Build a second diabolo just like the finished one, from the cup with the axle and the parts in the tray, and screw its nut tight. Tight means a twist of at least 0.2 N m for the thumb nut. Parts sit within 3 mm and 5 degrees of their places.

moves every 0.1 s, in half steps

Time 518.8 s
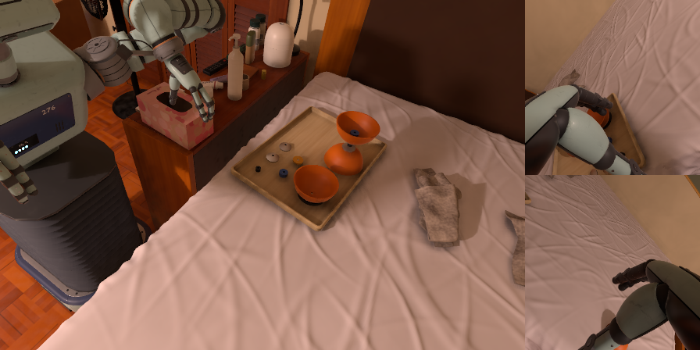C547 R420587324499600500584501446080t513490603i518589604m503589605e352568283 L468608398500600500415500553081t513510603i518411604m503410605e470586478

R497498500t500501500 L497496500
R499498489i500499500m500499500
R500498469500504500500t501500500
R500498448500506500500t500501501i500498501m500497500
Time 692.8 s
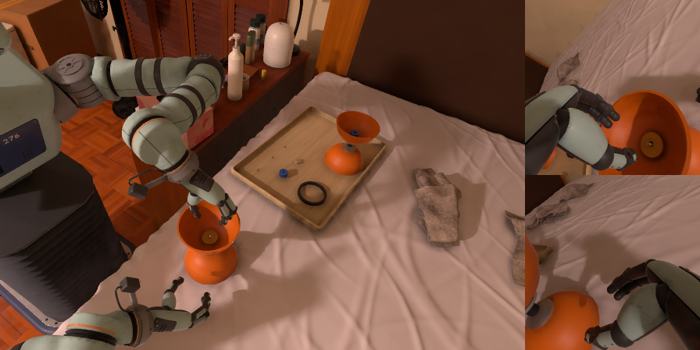C547 R479660315520546587586535462048t513509605i517570605m503570605e378638263 L485631341500600500402500520038t513486605i518435605m503435605e474598420

L514462527m500499500
L526478543
L536494557i500499500
L544500569
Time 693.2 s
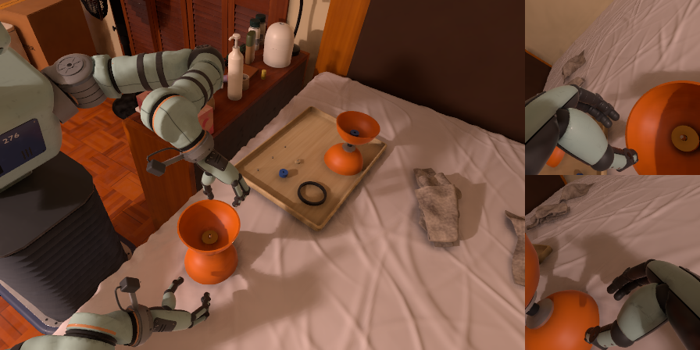C547 R479660315520546587586535462048t513509605i517570605m503570605e378638263 L491627350500600500402500521040t513487605i518435605m503434605e474597429

L550500577
L551502582
L548506583
L547510577
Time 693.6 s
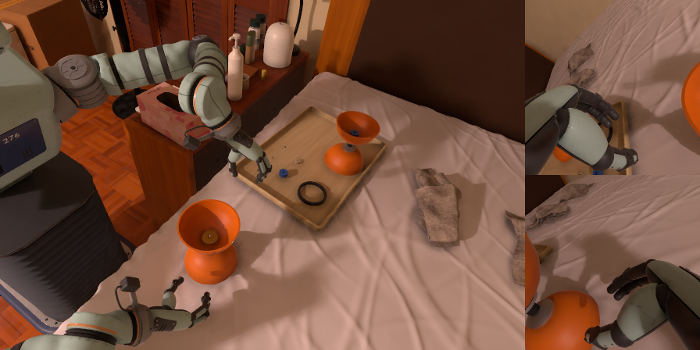C547 R479660315520546587586535462048t513509605i517570605m503570605e378638263 L503628370500600500402500521040t513487605i518434605m503434605e470599446

L546514573t500501500
L546520573
L547524574
L547532571
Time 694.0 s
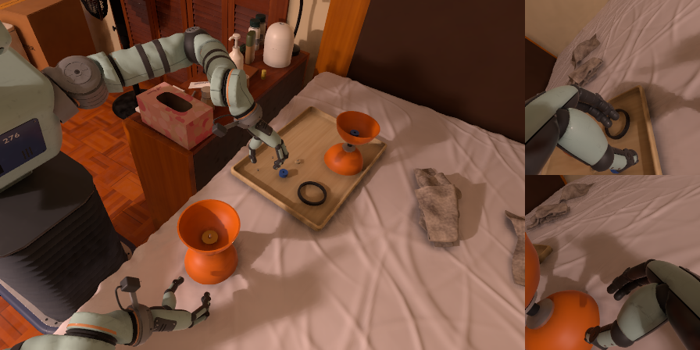C547 R479660315520546587586535462048t513509605i517570605m503570605e378638263 L515634387500600500402500521041t513488605i518434605m503434605e464600459

L545538570m500499500
L544542569
L542548565
L538554554
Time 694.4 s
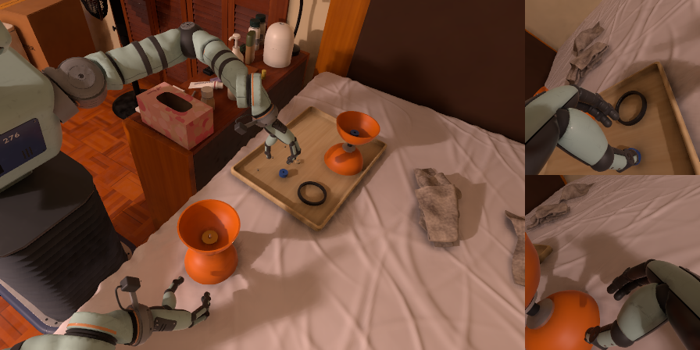C547 R479660315520546587586535462048t513509605i517570605m503570605e378638263 L524643400500600500402500521042t513488605i518434605m503433605e458600467

L532556543
L523556535
L515554529
L509544521
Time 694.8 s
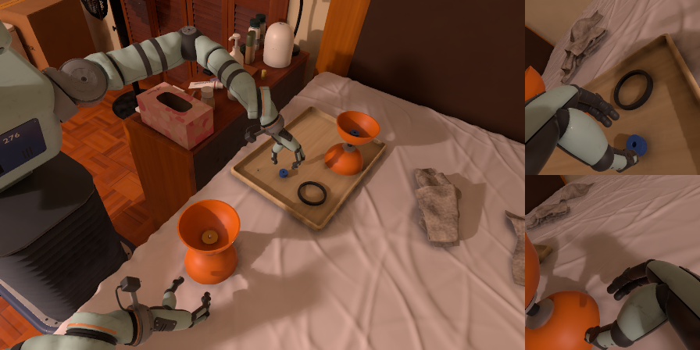C547 R479660315520546587586535462048t513509605i517570605m503570605e378638263 L530657408500600500402500521042t513488605i518434605m503433605e458603468

L504532511
L499516504
hold
hold
hold
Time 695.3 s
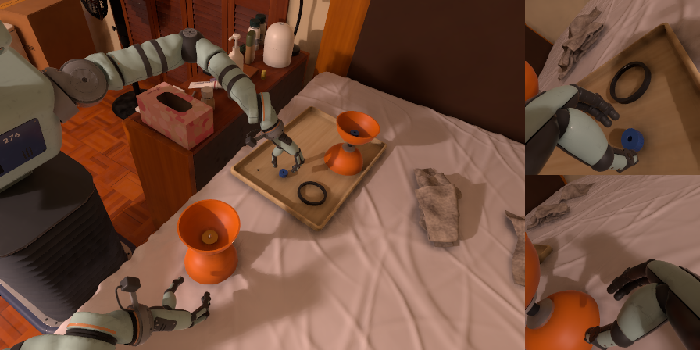C547 R479660315520546587586535462048t513509605i517570605m503570605e378638263 L531662410500600500402500520042t513488605i518434605m503433605e458605469

hold
L498502499t500499500
L498508499t500498500i500502500m500502500
L498516499t500496500m500501500
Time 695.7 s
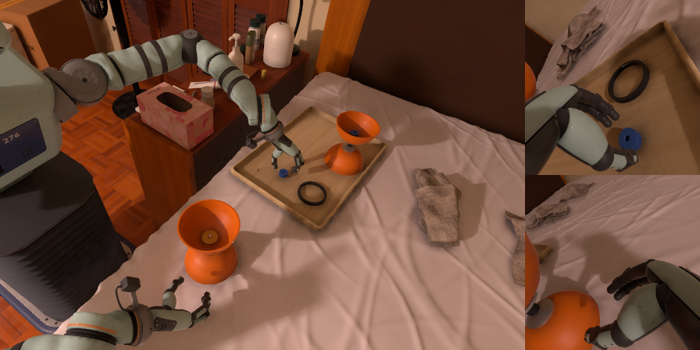C547 R479660315520546587586535462048t513509605i517570605m503570605e378638263 L531664410500600500402500520040t513487605i518435605m503434605e458605468

L498520499t500498500m500502500
L499518502t500497500
L497512500t500493499i500504500m500502500
L497504500t500499500i500501500m500500501
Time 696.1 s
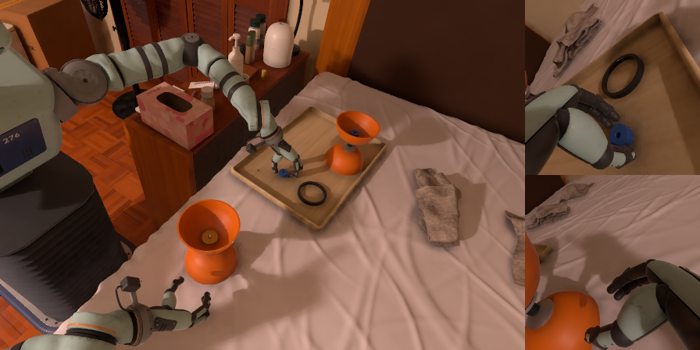C547 R479660315520546587586535462048t513509605i517570605m503570605e378638263 L531668410500600500402500521033t513482604i518437605m503436605e458607468

Lt500501500m500501500
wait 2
Lt500497500i500502500m500503500
Lt500495500i500508500m500508500
Li500510500m500510500
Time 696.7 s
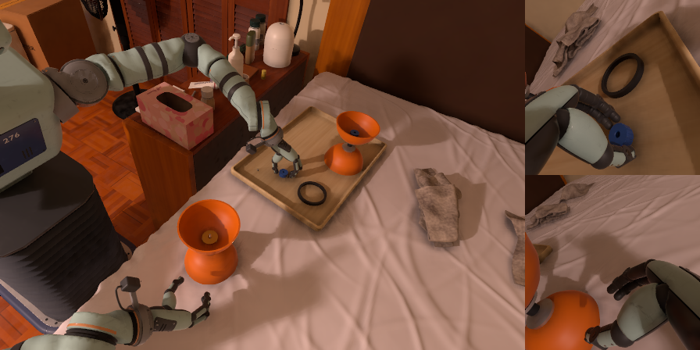C547 R479660315520546587586535462048t513509605i517570605m503570605e378638263 L531668410500600500402500520031t513482605i518439605m503439605e458608468

Lt500496500i500504500m500505500
Lt500496500i500504500m500505500
Lt500499500i500501500m500499500
Lt500495499i500504499m500501499
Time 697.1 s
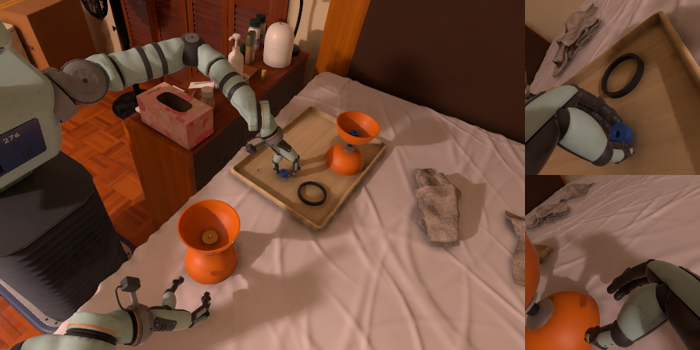C547 R479660315520546587586535462048t513509605i517570605m503570605e378638263 L531668410500600500402500520022t513479605i518444605m503445605e458608468

Lt501491498i499506498m500502499
Lt501490497i499507498m500503499
Lt501491498m500504500
Lt500493499i500505499m500503500
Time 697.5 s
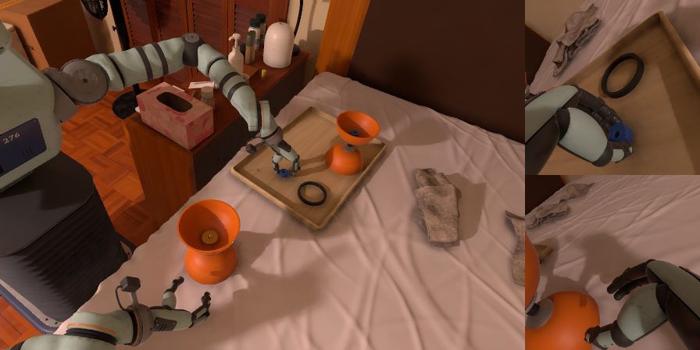C547 R479660315520546587586535462048t513509605i517570605m503570605e378638263 L531668410500600500402500520020t513478604i517445605m503445605e458608468

hold
hold
hold
L497490500
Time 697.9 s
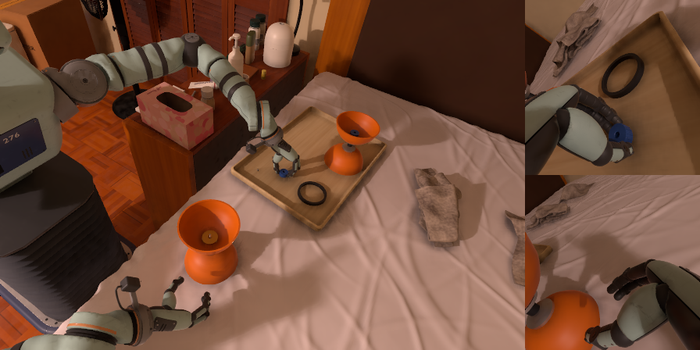C547 R479660315520546587586535462048t513509605i517570605m503570605e378638263 L531668410500600500402500520020t513479605i518446605m503446605e458608468

L496484502
L496478502
L497474500
L497470500
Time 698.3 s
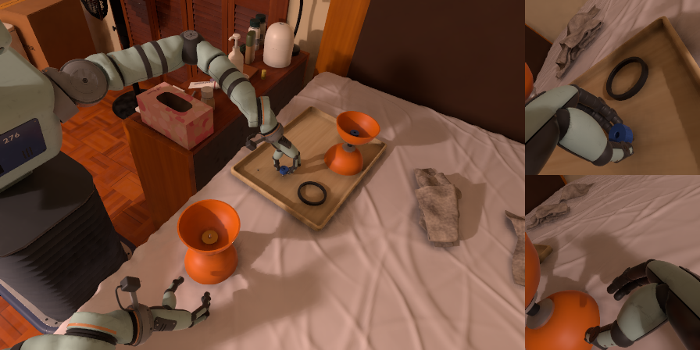C547 R479660315520546587586535462048t513509605i517570605m503570605e378638263 L531664410500600500402500520020t512479605i518446605m503446606e458606468

L497468500
L497468500
L497472500
L498478499
